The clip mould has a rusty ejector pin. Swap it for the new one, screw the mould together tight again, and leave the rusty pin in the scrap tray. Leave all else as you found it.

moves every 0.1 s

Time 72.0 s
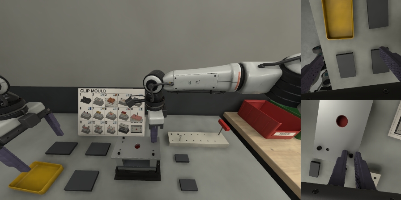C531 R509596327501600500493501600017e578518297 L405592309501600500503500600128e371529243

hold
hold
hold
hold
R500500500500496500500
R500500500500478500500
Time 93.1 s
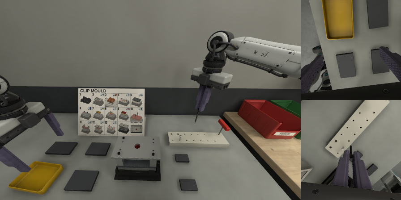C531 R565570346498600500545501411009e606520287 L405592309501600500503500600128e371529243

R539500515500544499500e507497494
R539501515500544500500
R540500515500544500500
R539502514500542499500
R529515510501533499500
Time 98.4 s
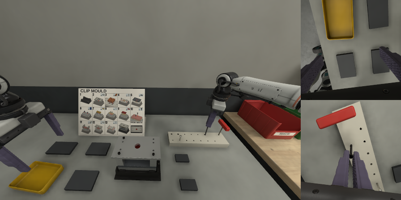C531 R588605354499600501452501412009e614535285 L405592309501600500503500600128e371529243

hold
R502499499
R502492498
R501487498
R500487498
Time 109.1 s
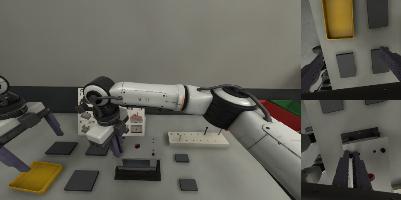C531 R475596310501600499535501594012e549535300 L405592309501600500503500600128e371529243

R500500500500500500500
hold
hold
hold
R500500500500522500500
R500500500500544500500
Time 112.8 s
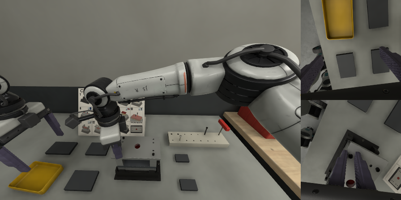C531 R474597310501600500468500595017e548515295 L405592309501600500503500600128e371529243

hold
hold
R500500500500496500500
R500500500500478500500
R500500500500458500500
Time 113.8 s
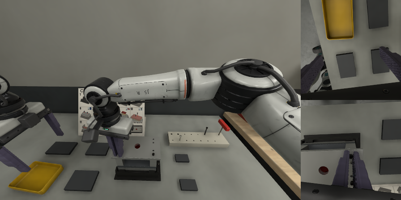C531 R474597308501600501401501511009e549521297 L405592309501600500503500600128e371529243

R500500500500448500500
R500500500500448500500
R500500500500448500500
R500500500500447500500
R500499500500447500500
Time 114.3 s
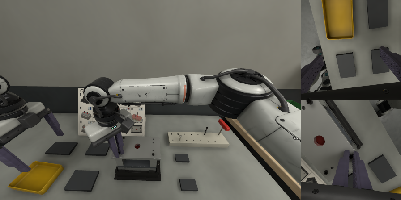C531 R475597308500600501437501422009e549526299 L405592309501600500503500600128e371529243

R500499500500448500500
R500499500500448500500
R500499500500448500500
R500499500500448500500
R500499500500448500500
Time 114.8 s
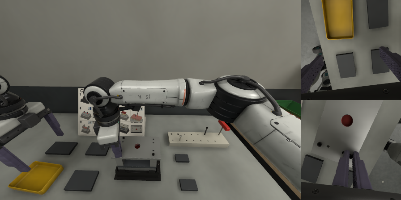C531 R476597308499600500531501405009e550529299 L405592309501600500503500600128e371529243

R500499500500448500500
R500499500500448500500
R500499500500448500500
R500499500500447500500
R500499500500447500500
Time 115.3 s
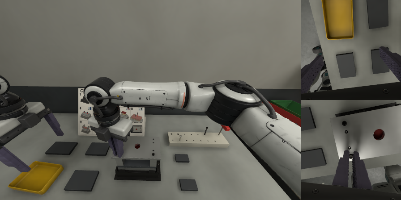C531 R476597309499600499597501475009e550532300 L405592309501600500503500600128e371529243

R500499500500448500500
R500499500500448500500
R500499500500448500500
R500499500500448500500
R500499500500448500500
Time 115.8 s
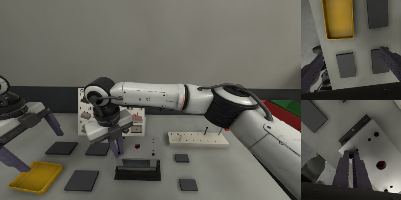C531 R475597310500600499573501568009e549534300 L405592309501600500503500600128e371529243

R500499500500451500514
R500499500500470500508
R500499500500490500500
hold
hold
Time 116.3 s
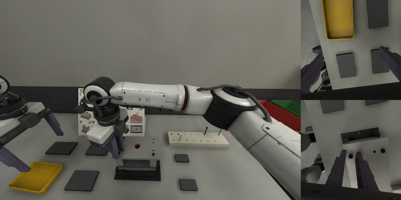C531 R475596310501600499534501594020e549535300 L405592309501600500503500600128e371529243

hold
hold
hold
R500501500500522500500
R500501500500544500500
R500500500500552500500
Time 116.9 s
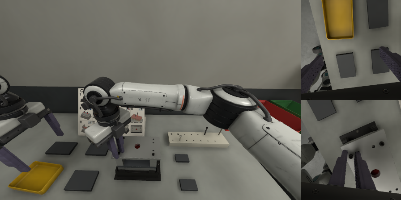C531 R475596310500600499563501578017e549534300 L405592309501600500503500600128e371529243

R500500500500552500500
R500500500500552500500
R500500500500552500500
R500500500500552500500
R500500500500552500500
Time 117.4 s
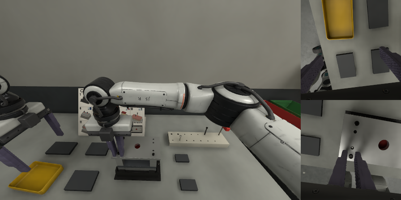C531 R476596309499600499599501489017e549533300 L405592309501600500503500600128e371529243

R500500500500553500500
R500500500500553500500e501493499
R501500500500552500500
R501500500500552500500
R500500500500552500500
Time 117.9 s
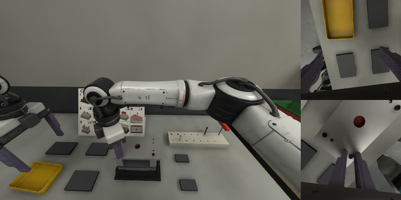C531 R476597308499600500544500410017e549530299 L405592309501600500503500600128e371529243

R500500500500552501500
R500500499500552500500
R500500500500552500500
R499500500500552500500
R500500500500552500500
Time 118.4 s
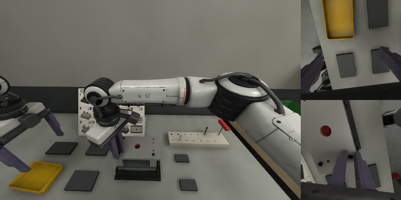C531 R475597308500600501448501414017e549527299 L405592309501600500503500600128e371529243

R500500500500552500500
R500500500500552500500
R500500500500553500500e499489497
R500500500500553500500
R500500500500552500500
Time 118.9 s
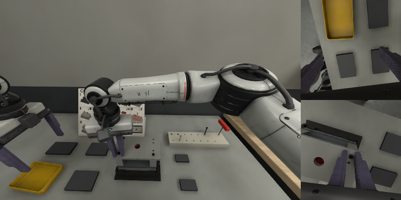C531 R474597308501600501400501498017e549522298 L405592309501600500503500600128e371529243

R500500500500552500500
R500500500500552500500
R500500500500552500500
R500500500500552500500
R500500500500548500500
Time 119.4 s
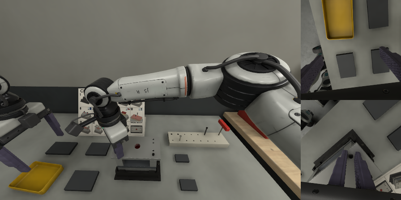C531 R474597309501600500444500583017e548518296 L405592309501600500503500600128e371529243

R500500500500530500500
R500500500
hold
R500500500500500500483
hold
hold
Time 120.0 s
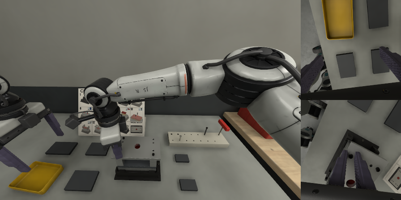C531 R474597310501600500468500595017e548516295 L405592309501600500503500600128e371529243

hold
hold
hold
R500500500500496500500
R500500500500478500500
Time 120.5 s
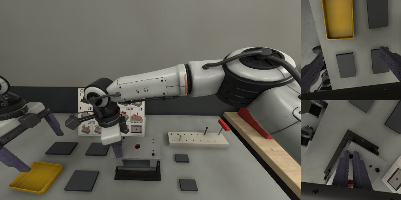C531 R474597309501600500461500592009e548516295 L405592309501600500503500600128e371529243

R500500500500458500500
R500500500500449499500
R500500500500448499500
R500500500500448500500
R500500499499448500500
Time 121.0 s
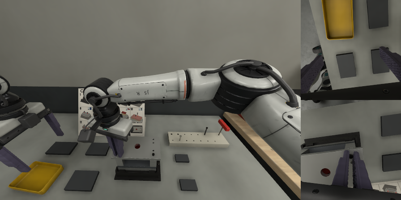C531 R474597309501600501405501531009e549521297 L405592309501600500503500600128e371529243

R500500499499448500500
R500500500500448500500
R500500500500448500500
R500500500500448500500
R500500500500448500500
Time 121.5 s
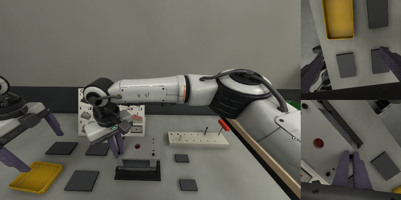C531 R474597308500600502423501437009e549526298 L405592309501600500503500600128e371529243

R500500500500448500500
R501500500499448500500
R501500500500448500500
R500500500500448500500
R500500500500447500500
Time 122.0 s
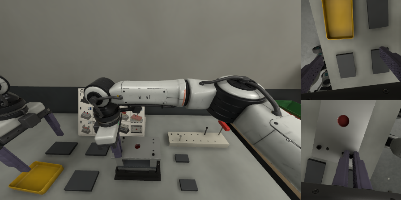C531 R475597308499600501522501402009e550529299 L405592309501600500503500600128e371529243

R500500500500447500500
R500500500500448500500
R500500500500448499500
R500499500500448500500
R500499500500448500500
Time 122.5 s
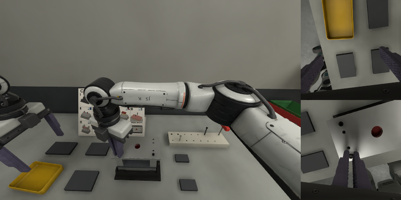C531 R476597309499600499594501466009e550532300 L405592309501600500503500600128e371529243

R500499500500448500500
R500499501500448500500
R500499501500448500500
R500499501500448500500
R500499501501448500500
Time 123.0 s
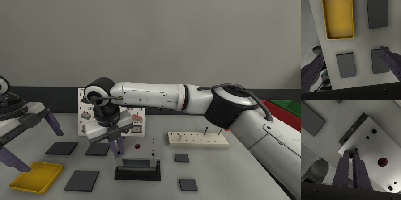C531 R476597309500600498580501560009e549534300 L405592309501600500503500600128e371529243

R500499501501448500500
R499499501500451500515
R499499501500470500508
R499499501501490500500
hold
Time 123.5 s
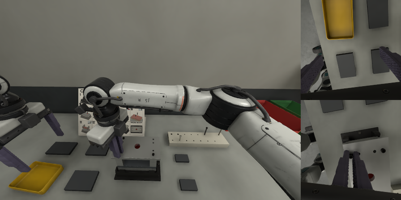C531 R475597310501600499534501594009e549535300 L405592309501600500503500600128e371529243

hold
hold
hold
hold
R500501499500522500500
R501501499500544500500
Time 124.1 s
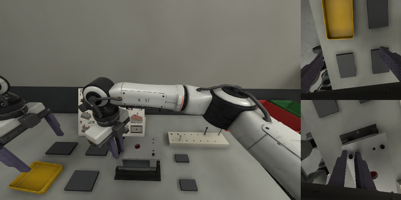C531 R475597310501600499555500583017e549535300 L405592309501600500503500600128e371529243

R501500500500552501500
R500500500500552501500
R500500500499552500500
R500500499499552500500
R500500499500552500500
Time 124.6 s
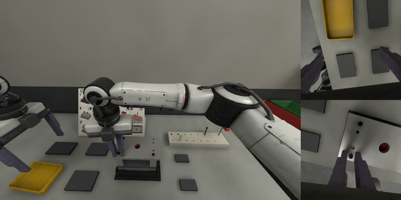C531 R476597309499600499600501499017e550533300 L405592309501600500503500600128e371529243

R500500500500553500500
R500500500500553500500
R500500500500552500500
R500500500500552500500e501491498
R500500500500552500500
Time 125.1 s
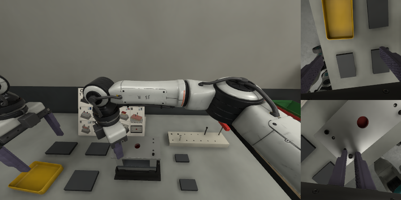C531 R476596308499600500552501415017e549530299 L405591309501600500503500600128e371529243

R500499500500552500500
R500499500500552501500
R500500500500552500500
R501500500500552500500
R500500500500552500500
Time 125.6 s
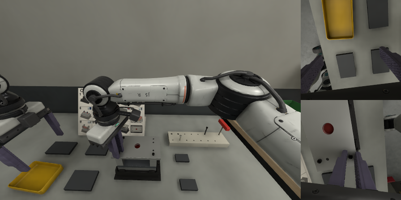C531 R475596308499600501457501410017e550526299 L405591309501600500503500600128e371529243

R500500500500553500500
R500500500500553500500
R500500500500552500500
R500500500500552500500
R500500500500552500500
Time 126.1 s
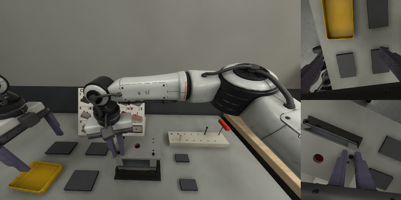C531 R474596308500600501401500488017e549523298 L405591309501600500503500600128e371529243

R500500499500552500500
R500500500500552500500
R500500500500552500500
R500500500500552500500
R500499500500552500500
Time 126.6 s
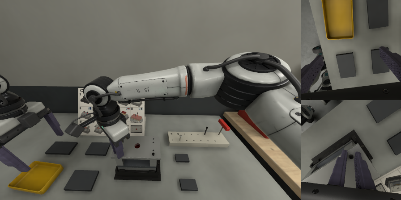C531 R474596309501600500436500577017e549518296 L405591309501600500503500600128e371529243

R500500500500549500500
R500500500500530500500
R500500500500510499500
hold
R500500500500500500483
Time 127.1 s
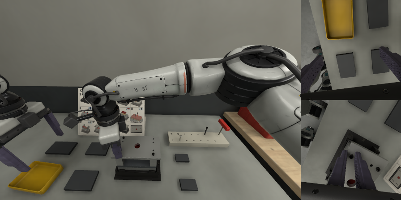C531 R474596309502600500469500595017e548516295 L405591309501600500503500600128e371529243

hold
hold
hold
hold
hold
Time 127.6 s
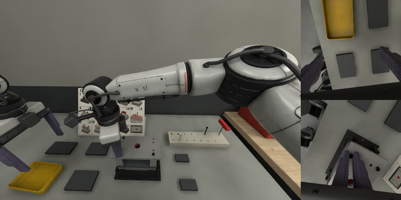C531 R475596309501600500469500595009e548516295 L405591309501600500503500600128e371529243

R500500499500496500500
R500500499499477500500
R500500499499458500500
R500500499500449500500
R501500499500447500500
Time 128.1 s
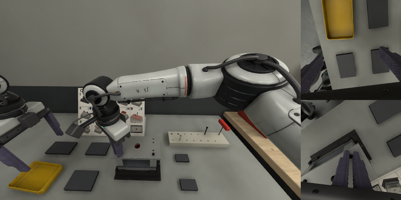C531 R474596309501600501418500558009e549518296 L405591309501600500503500600128e371529243

R501500499500448500500
R501500498500448500500
R501500498499447500500
R501500498499447499500
R501500498499448499500
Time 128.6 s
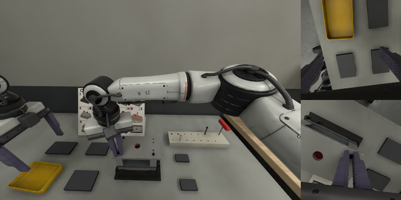C531 R474596308500600502407501462009e550523298 L405591309501600500503500600128e371529243

R501500498500448500500
R501500498500447500500
R501500498499447499500
R501500498499448499500
R501500498499448500500
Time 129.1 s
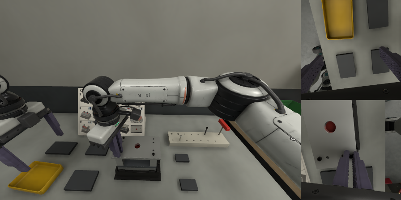C531 R475596308499600501472501404009e550527299 L405591309501600500503500600128e371529243

R501500499499447500500
R501500499500447499500
R501500499500447499500
R501500499500448500500
R501500499500448500500
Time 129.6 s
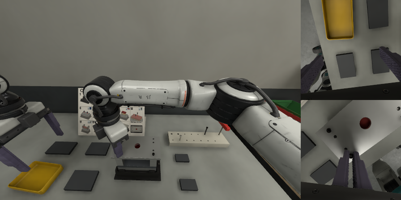C531 R476596308498600500573502432009e550531300 L405591309501600500503500600128e371529243

R501500499500448499500
R501500499500448499500
R501500500499447499500
R501500500499447499500
R501500500500448500500
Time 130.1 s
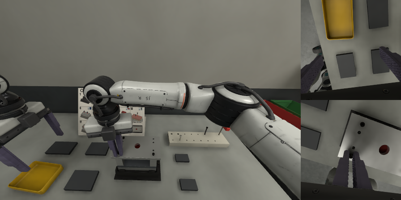C531 R476596309499600499599501516009e550533300 L405591309501600500503500600128e371529243

R501500500500448500500
R501500500500448500500
R501500500500448500500
R501499500500451500514
R501499499500470499508
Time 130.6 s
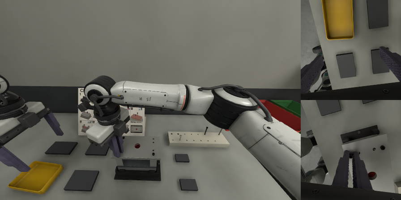C531 R475596309500600499537501593009e550535300 L405591309501600500503500600128e371529243

R501500499501490500500
hold
hold
hold
hold
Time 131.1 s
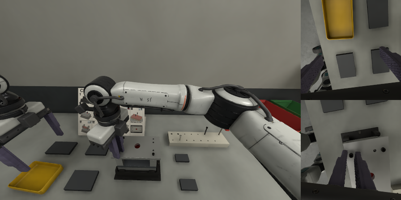C531 R475596309500600499534500594017e550535300 L405591309501600500503500600128e371529243

hold
R500499500
hold
hold
R500500500500522500500
R500501500499544500500
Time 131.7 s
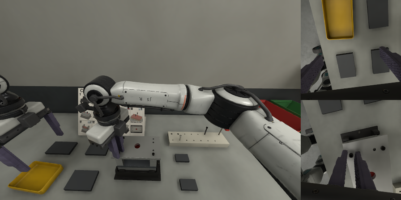C531 R476595309500600499546500589017e550535300 L405591309501600500503500600128e371529243

R500500500499551500500
R500500501500551500500
R499500501500551500500
R500500500500552500500
R500500499500552500500
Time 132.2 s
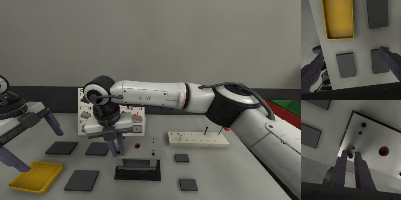C531 R476596309499600499599501510017e550533300 L405591309501600500503500600128e371529243

R500500499500551500500e500492499
R500500500500551500500
R500500501500552500500
R500501500499552500500
R500500500500551501500
